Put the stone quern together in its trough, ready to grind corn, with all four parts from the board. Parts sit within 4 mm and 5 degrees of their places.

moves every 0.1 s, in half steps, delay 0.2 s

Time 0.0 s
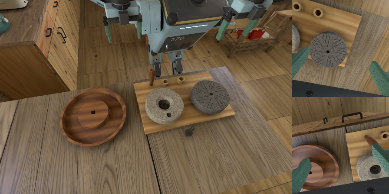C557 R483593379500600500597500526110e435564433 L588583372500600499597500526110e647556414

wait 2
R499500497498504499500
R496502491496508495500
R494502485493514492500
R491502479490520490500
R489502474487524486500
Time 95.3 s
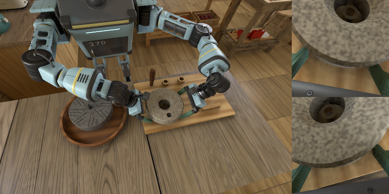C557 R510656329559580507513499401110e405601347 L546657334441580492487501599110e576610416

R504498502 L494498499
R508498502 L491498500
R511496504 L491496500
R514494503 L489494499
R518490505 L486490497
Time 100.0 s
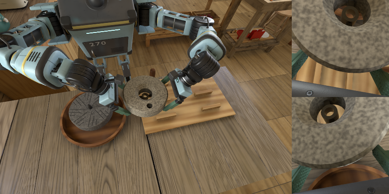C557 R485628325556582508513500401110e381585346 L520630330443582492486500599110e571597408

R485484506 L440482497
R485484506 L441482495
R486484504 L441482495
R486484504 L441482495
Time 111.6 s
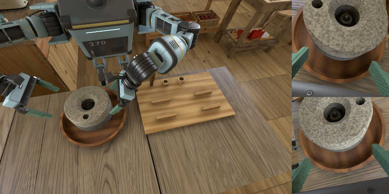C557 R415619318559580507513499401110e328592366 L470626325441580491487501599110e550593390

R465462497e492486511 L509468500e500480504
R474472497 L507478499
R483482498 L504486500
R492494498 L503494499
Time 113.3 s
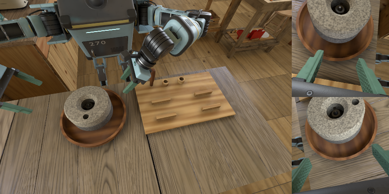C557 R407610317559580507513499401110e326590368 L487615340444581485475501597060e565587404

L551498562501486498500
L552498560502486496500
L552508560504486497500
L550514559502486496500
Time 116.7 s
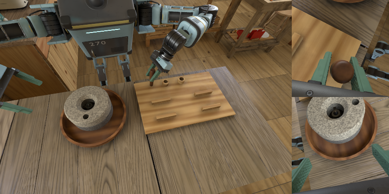C557 R407610317559580507513499401110e326590368 L510641367452584474453501588029e586599441

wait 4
L500492500
L500484500
L498472499
L498460499
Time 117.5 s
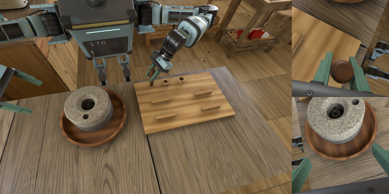C557 R407610317559580507513499401110e326590368 L510640367452584474453501588028e586598441

L498446495
L493438492500498500500e494472490
L484432484500494500500
L471434477500494500500
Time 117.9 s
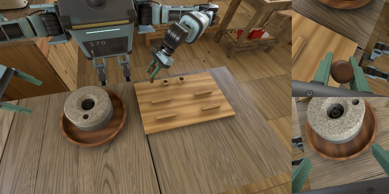C557 R407610317559580507513499401110e326590368 L510631366452584474453501588028e585594439

L461440472500494500500
L456448467500494500500
L454454463500494500500
L450458462499492502500e466460450
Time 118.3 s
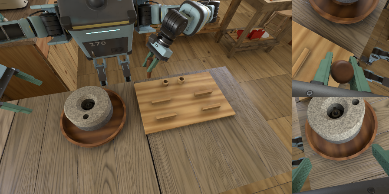C557 R407610317559580507513499401110e326590368 L503617361454584472449501586028e580587430

L448464458499492502500
L448470453500492500500
L447476451500492500500
L446476448497492501500
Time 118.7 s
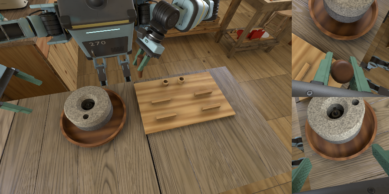C557 R407610317559580507513499401110e326590368 L493609353455584470445500583028e572579418

L446480448497492501500
L447482446500492500500e445472454
L448484444500492500500
L448488444500492500500
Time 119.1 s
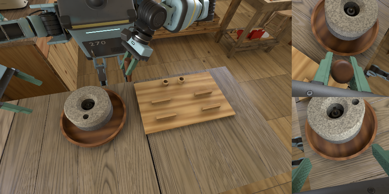C557 R407610317559580507513499401110e326590368 L481604342457584467440500580028e561573407

L450494445498492499500
L450498445498492499500
L447502444499492502500
L447504444499492502500
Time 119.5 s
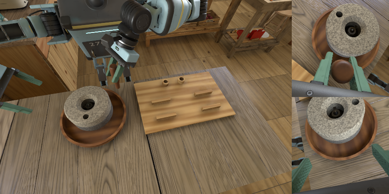C557 R407610317559580507513499401110e326590368 L469602328460584465435501576028e548570397

L447506446500492500500
L450508450498492499500
L458510459498494499500
L468508467499496502500
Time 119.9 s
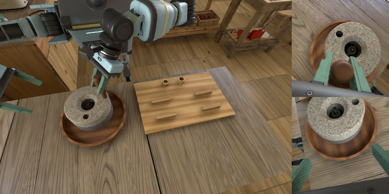C557 R407610317559580507513499401110e326590368 L459603318461584463431500572028e534571389

L478506477499496502500
L487504486
L494502494
hold
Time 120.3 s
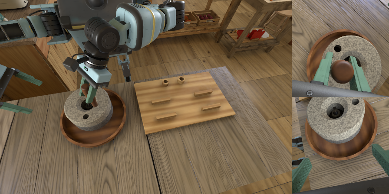C557 R407610317559580507513499401110e326590368 L453605311462584461429500570028e527572386

hold
L499500497
L497500494
L490500490
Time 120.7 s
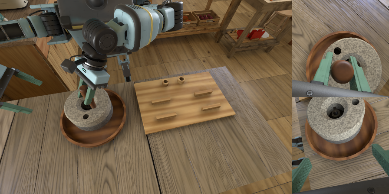C557 R407610317559580507513499401110e326590368 L452605311462584461429500570028e527572386

L487502486
L485502482
L483504481
L482504483
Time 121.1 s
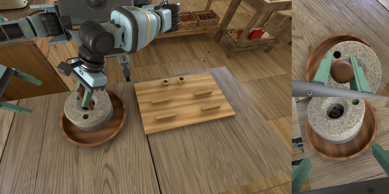C557 R407610317559580507513499401110e326590368 L450606308462584461429500570028e523573384

L482504483
L484506484
L487508486
L492508489
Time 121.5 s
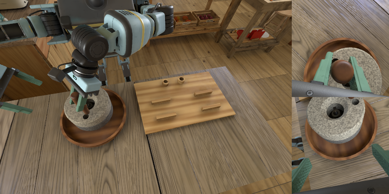C557 R407610317559580507513499401110e326590368 L446607304462584461429500570028e517575383

L495508493
hold
hold
hold
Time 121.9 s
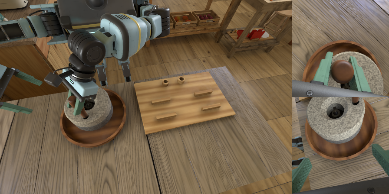C557 R407610317559580507513499401110e326590368 L445608302462584461429500570028e515576382

L500500500
L501504498
L499508497
L500510500
L500510500
L502510501
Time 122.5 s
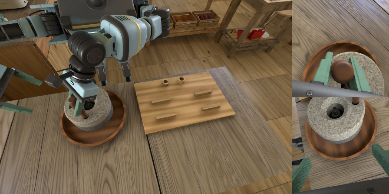C557 R407610317559580507513499401110e326590368 L445609302462584461429500570028e515577382

L502512501
L500512500
L500512500
L500512500
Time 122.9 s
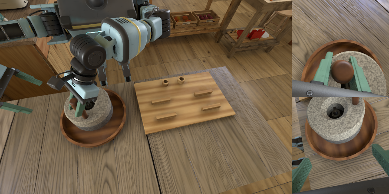C557 R407610317559580507513499401110e326590368 L445612302462584461429500570028e516578381

L500510500
L500510500e502496501
L500512500
L500510500
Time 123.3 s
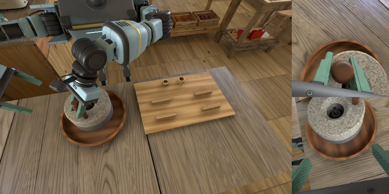C557 R407610317559580507513499401110e326590368 L445615302462584461429500570028e516578381

L500514500
L500510500
L500510500
L502512501
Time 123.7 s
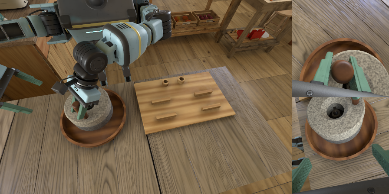C557 R407610317559580507513500401110e326589368 L445617302462584461429500570028e517579381

L502516501
L501500498500500500500
hold
L499502497501500498500
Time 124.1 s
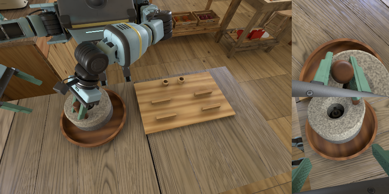C557 R407610317559580507513499401110e326589368 L445617302461583460429500570029e518579381

L499502502
hold
hold
L500500500502500501531
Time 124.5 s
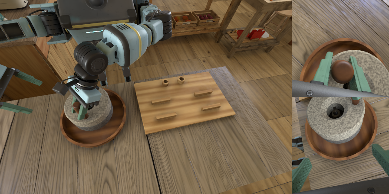C557 R407610317559580507513499401110e326589368 L445617302462584460429501570028e517579381

L500502500
L500500500
hold
L500498500501500498540
